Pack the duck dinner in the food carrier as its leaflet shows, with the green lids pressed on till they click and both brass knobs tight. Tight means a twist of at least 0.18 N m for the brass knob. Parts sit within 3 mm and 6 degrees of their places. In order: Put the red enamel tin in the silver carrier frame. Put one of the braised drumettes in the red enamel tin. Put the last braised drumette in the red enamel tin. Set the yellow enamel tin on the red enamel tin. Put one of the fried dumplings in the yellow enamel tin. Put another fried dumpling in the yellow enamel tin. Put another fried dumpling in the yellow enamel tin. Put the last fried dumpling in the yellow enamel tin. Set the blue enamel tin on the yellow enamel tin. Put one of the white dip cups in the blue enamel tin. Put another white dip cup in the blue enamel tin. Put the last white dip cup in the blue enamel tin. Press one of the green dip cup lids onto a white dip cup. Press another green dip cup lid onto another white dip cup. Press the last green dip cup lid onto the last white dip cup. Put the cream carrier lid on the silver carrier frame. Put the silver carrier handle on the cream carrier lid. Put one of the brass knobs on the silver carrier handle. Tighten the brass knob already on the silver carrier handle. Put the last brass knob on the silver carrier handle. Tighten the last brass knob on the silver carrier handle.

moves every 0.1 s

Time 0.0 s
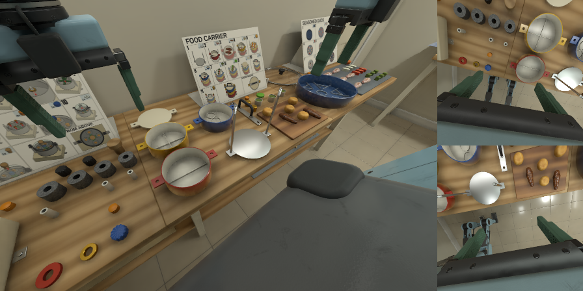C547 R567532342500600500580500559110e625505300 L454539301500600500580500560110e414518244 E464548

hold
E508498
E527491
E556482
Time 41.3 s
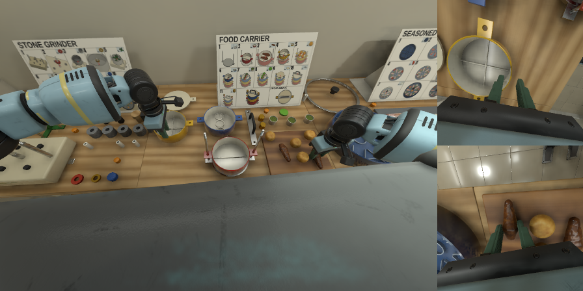C560 R601633315512599500403511478031e644557259 L451620333500600500507500400027e392551285 E494560

R500483500
R498473500
R495468500500501500500
R490467500500506500500
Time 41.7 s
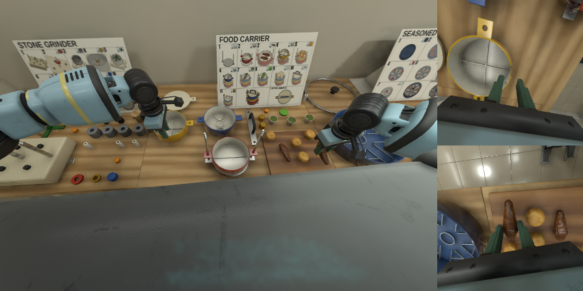C560 R600623315512599501403512478031e645554259 L451620333500600500507500400027e392551285 E494560

R484471500500511500500
R479474501500514500500
R477475501499516500500e492503518
R477475501499516500500
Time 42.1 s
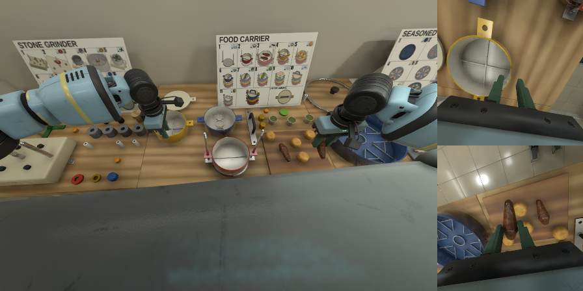C560 R591610316511599498401511501031e642555264 L451620333500600500507500400027e392552285 E494560

R477474501500516500500
R477476501500516500500
R477477501500516500500
R476478501500516500500
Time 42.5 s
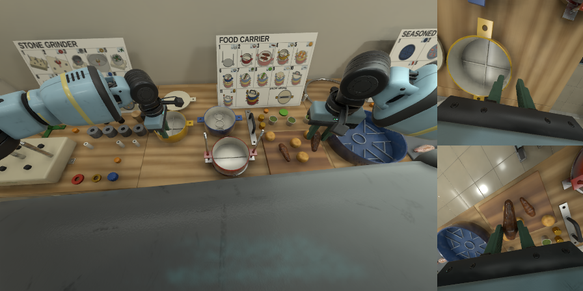C560 R581599316511599496404511525031e638557273 L451620333500600500507500400027e392551285 E494560

R475477501499516500500e487494524
R476477501499516500500e488486524
R476477502500517500500e488482522
R476478502500517500500e487481520
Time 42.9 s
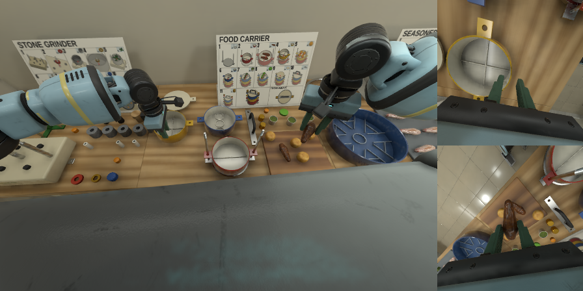C560 R570589317509599493413512548031e632552283 L451620333500600500507500400027e392552285 E494560

R476478502500516500500e487479519
R476484501500516501500e487480518
R474489501500516501500e487480517
R472493502500516500500e483483518
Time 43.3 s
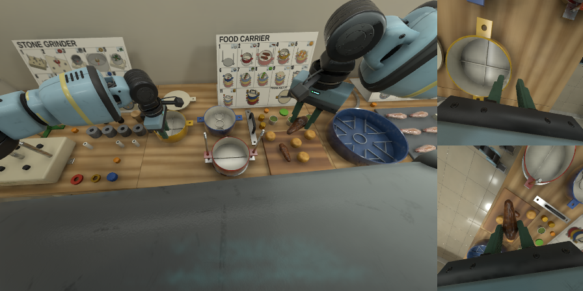C560 R560583317507599491427511567031e626543290 L451620333500600500507500400027e392551284 E494560

R470495503500516500500e480490518
R469497502500516500500e479496518
R469498503500517501500
R471497503500517501500
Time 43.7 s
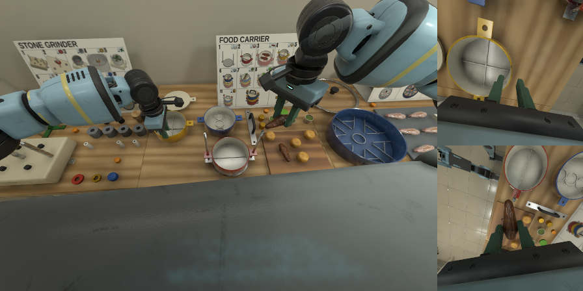C560 R546582318504599489446511583031e617541299 L451620333500600500507500400027e392552285 E494560

R472496503500516500500
R470498502500515500500
R467500501500514500500
R463502502500512500500
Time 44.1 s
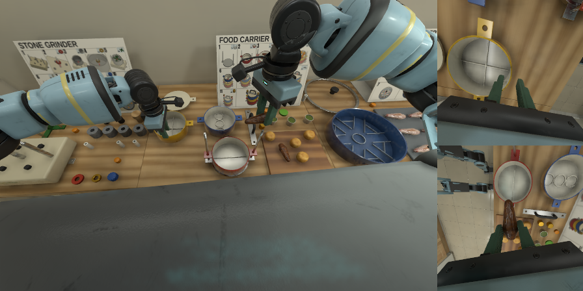C560 R533581319503599488465512593031e606541305 L451620333500600500507500400027e392551285 E494560

R460504502500511500500e468498516
R462511501500509501500
R468518500500508501500
R481528500 L500499500
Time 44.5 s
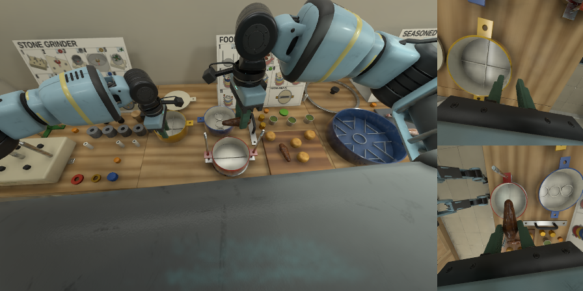C560 R518587319501599488478512597031e593542311 L451620333500600500507500400027e392551285 E494560

R493537500
R500542500
R501542501501500500500
R500540501e500517497
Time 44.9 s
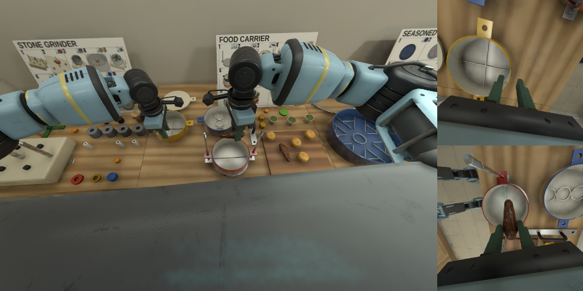C560 R517605319501599488478512597031e592551310 L450620333500600500507500400027e392551284 E494560

R500537500e499515498
R500529499e499513498
R500521499
R499509500
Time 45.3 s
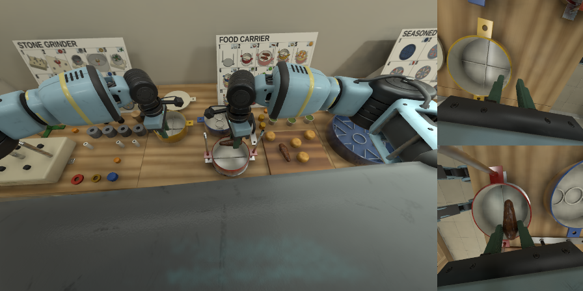C560 R517616319501599489478511597031e592556309 L450620333500600500507500400027e392551284 E494560

hold
hold
hold
Re500493502
Re499481504
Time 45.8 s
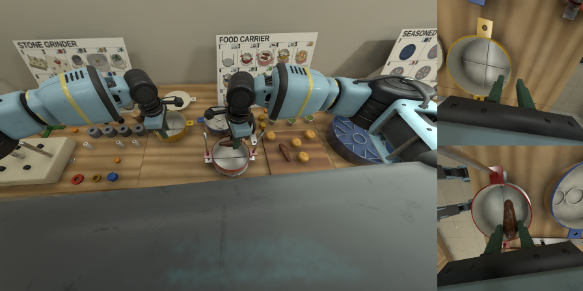C560 R517616319501599489478511597031e592556310 L450620333500600500507500400027e392551284 E494560

Re498472505
Re496469505
Re494469504
Re493469503
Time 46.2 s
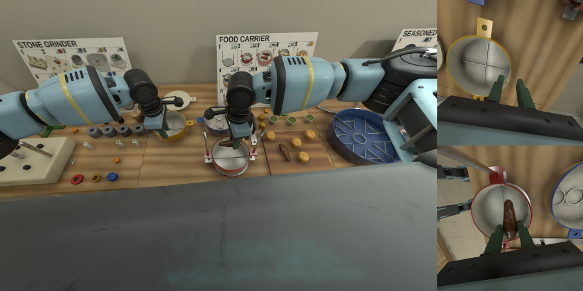C560 R517616319501599489478511597031e590543312 L450620333500600500507500400027e392551284 E494560

Re491469502
Re490471502
Re488470501
Re488474500
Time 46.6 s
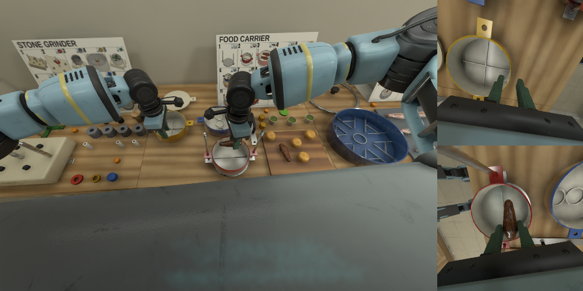C560 R517616319501599488478511597031e586530312 L451620332500600500507500400027e392551284 E494560

hold
hold
hold
hold
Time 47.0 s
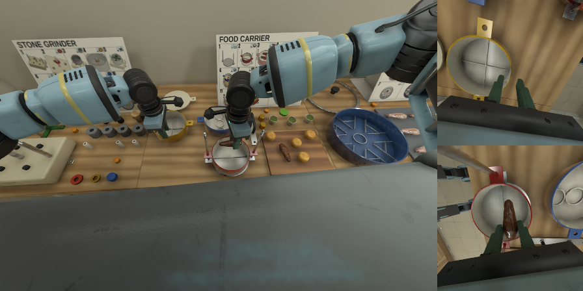C560 R517616319501599489478511597031e584526312 L450620333500600500507500400027e392551284 E494560

hold
R500501500
R500502500
R500504499
R499505499
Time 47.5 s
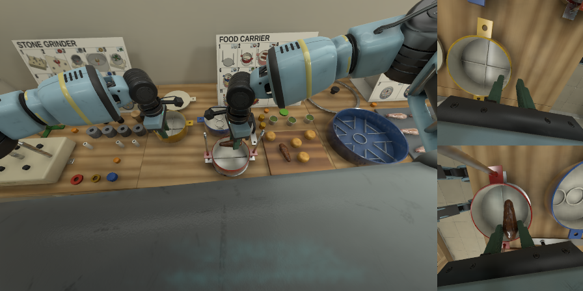C560 R517617319501599489478511597031e584527312 L451620333500600500507500400027e392551284 E494560

R499506499
R499506499
R499506499
R500505500
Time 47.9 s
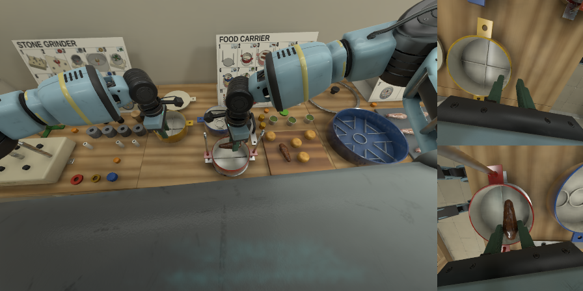C560 R516619318501599489478511597031e583529313 L451620333500600500507500400027e392551284 E494560

R500505500e496500500
R500505500
R500505500
R500507499
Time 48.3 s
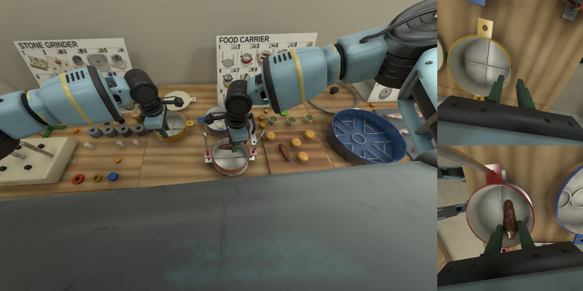C560 R517623319501599488478511597031e582530313 L450621333500600500507500400027e392552285 E494560

R500505500500500500500
R500504499
R500505499
R500505500
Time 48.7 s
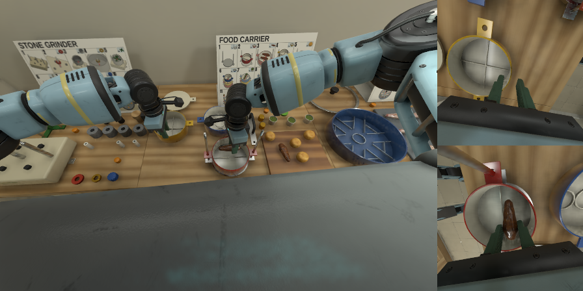C560 R516625319501599488478511597031e582532313 L450620333500600500507500400027e392551285 E494560

R500505500
R500505500
R500506499
R500506500
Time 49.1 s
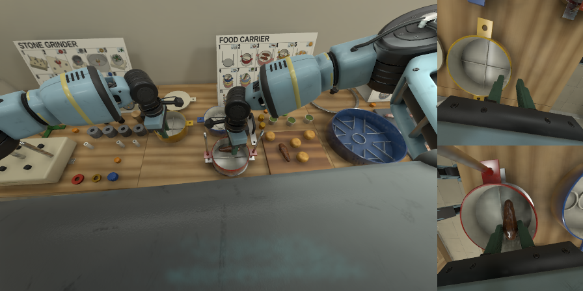C560 R516627319501599488478512597031e581533314 L450620333500600500507500400027e392551285 E494560

R500506500
R500506500
R500506500
R500506500
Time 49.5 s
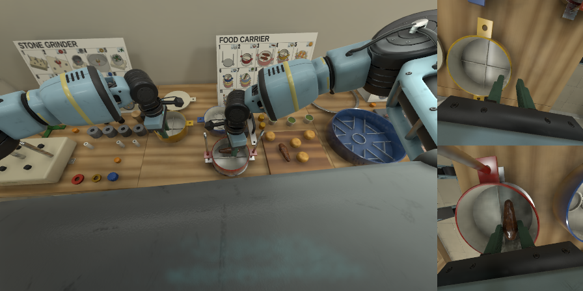C560 R516630319501599488478511597031e581535314 L450620333500600500507500400027e392551285 E494560

R500505500
hold
hold
hold
R500500501
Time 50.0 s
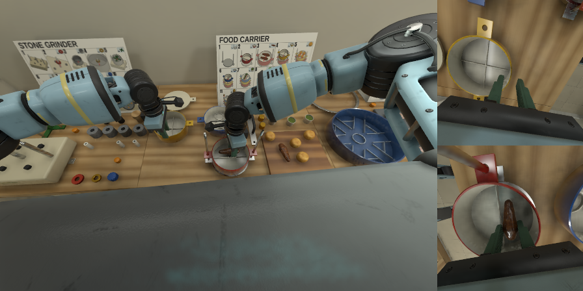C560 R516631319501599488478511597031e581536314 L450620333500600500507500400027e392551285 E494560

R500501502
R500502501
R500503501
hold
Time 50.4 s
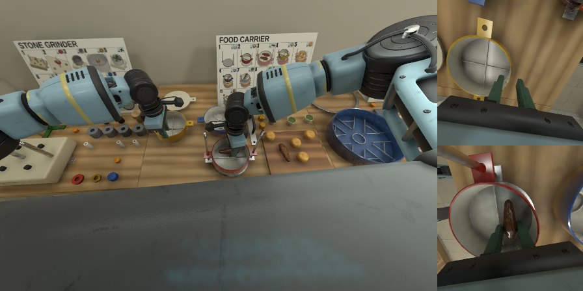C560 R517632319501599488478511597031e581536314 L450620333500600500507500400027e392551285 E494560

R500501500
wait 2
R500501500
R500502500
hold
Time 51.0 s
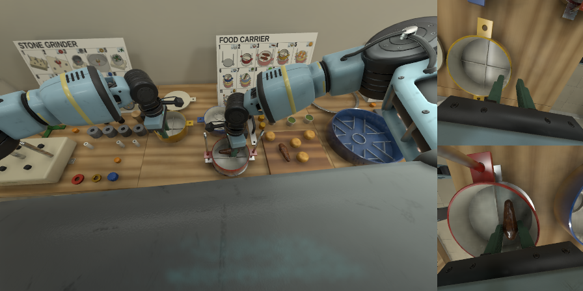C560 R516632319501599488478511597031e580537314 L450620333500600500507500400027e392551285 E494560

R501501500
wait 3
R500501499
hold
hold
R500500500
hold
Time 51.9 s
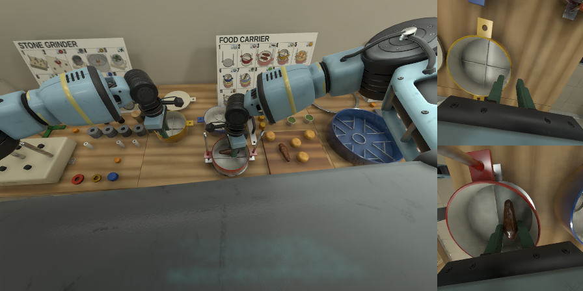C560 R517633319501599488478512597031e581537314 L450620333500600500507500400027e392551285 E494560

hold
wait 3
R500500500500500500515
R500499499500500500505
R501499499
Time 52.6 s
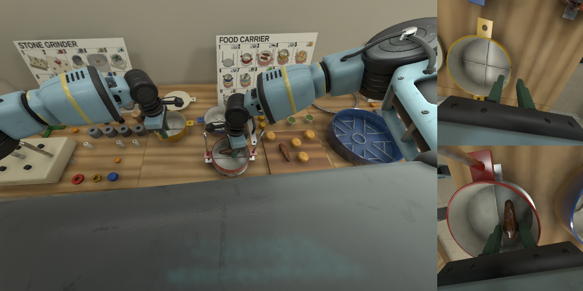C560 R517633319501599488478512597036e581537314 L450620333500600500507500400027e392551285 E494560

hold
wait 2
R500499500
R500496500
R500492501
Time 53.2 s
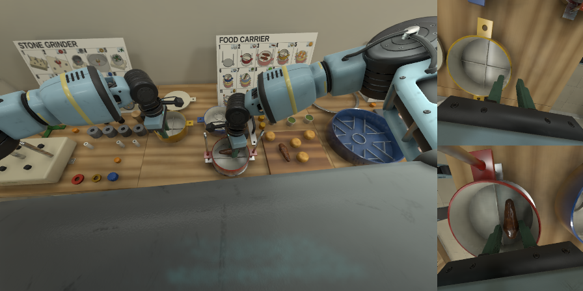C560 R517632319501599488478512597036e581537314 L450620333500600500507500400027e392551285 E494560

R500488502
R500485502
R500483501
R500477499
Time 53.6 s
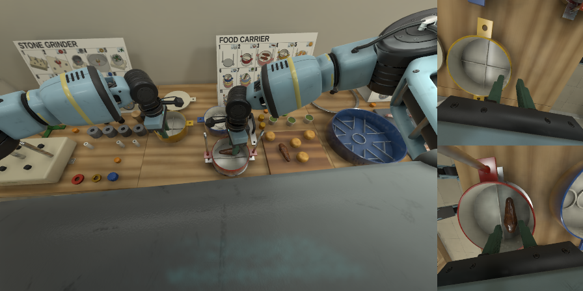C560 R517626320501599488478511597036e583533313 L450620333500600500507500400027e392551285 E494560

R500467498e505479496
R500458498e506473495
R499452499e507473494
R500452499e508476493
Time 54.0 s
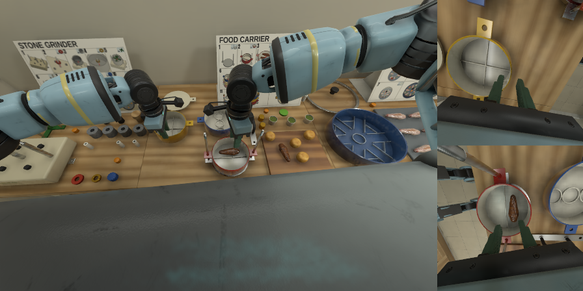C560 R517609319501599488478511597036e586523311 L450621333500600500507500400027e392552285 E494560

R500450500e507474491
R503454500499500500504e508477491
R505457501e509479491
R510466501500497500500
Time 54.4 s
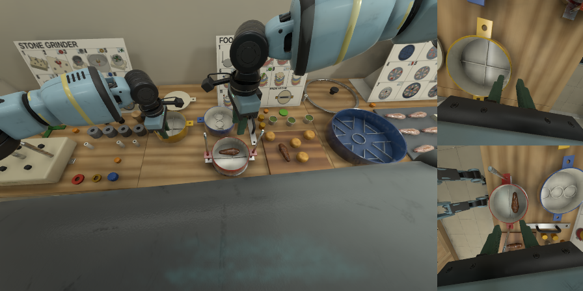C560 R518589319500599488478512597040e590513307 L450621333500600499507499400027e392552285 E494560

R516476501501491500500
R521490500501486501500
R524497501501484501500
R525500502501484502503
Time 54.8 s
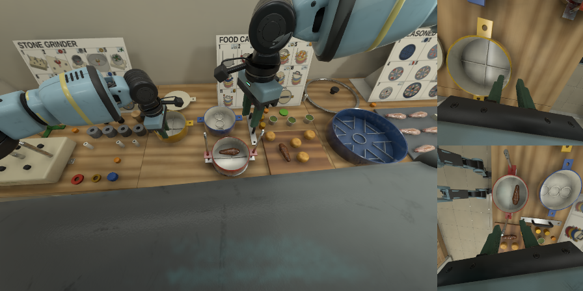C560 R525582319501599490464510593040e598511304 L450620333500600500507500400027e392551285 E494560

R525500502501484502500
R525500501501484501500e522502489
R524500501502483501500
R523501501502483501500
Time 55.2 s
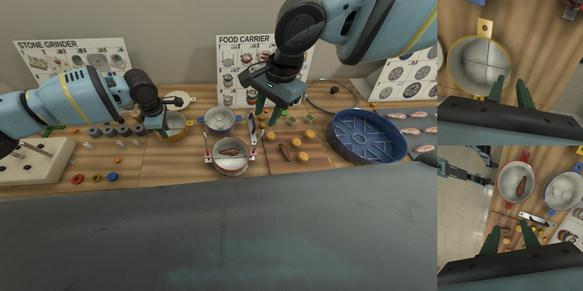C560 R537582320501600492439506579043e608513299 L450620333500600500507500400027e392551285 E494560

R523503501501484501500
R523505501501484502503
R522508501501483502500
R522509502502483501500
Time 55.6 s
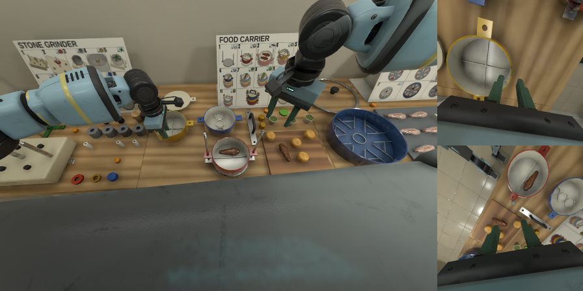C560 R547584320500600494421503562046e617518294 L450620333500600500507500400027e392551285 E494560

R522509502502484501500e517507488
R521509501501484502500e517506487
R520509501501484502500
R520509500501483501503
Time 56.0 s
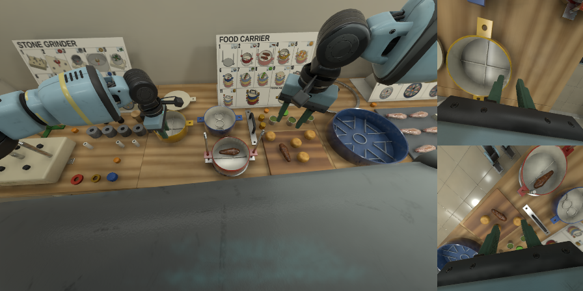C560 R556587321498600496409500541046e625521288 L451620333500600500507500400027e392551284 E494560

R519510499501483501500
R518513500502484501500
R518517501502485502500
R516525502501485502500
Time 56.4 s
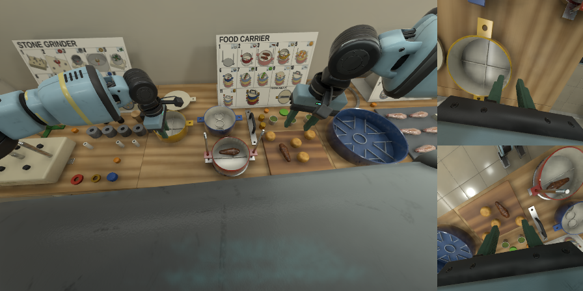C560 R564593321497600498402497517049e631526283 L451620333500600500507500400027e392551284 E494560

R513536503501487501500e505513496
R511542503501489501504e502513499
R510541502501490501500
R509535500501491501497
